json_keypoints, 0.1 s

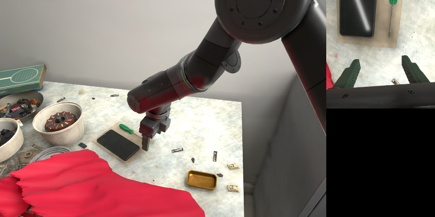R 669 155 62, 18 10 -98, 51 -86 0, 76. Camera 183 368 613, 69 -37 -63, -51 -86 -5
{"arm": {"points": [646.9, 142.1, 179.4, 644.3, 195.7, 61.9, 693.4, 113.3, 62.3]}}

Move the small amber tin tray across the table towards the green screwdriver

{"arm": {"points": [606.0, 131.6, 183.0, 587.2, 177.3, 63.6, 642.5, 99.1, 63.4]}}
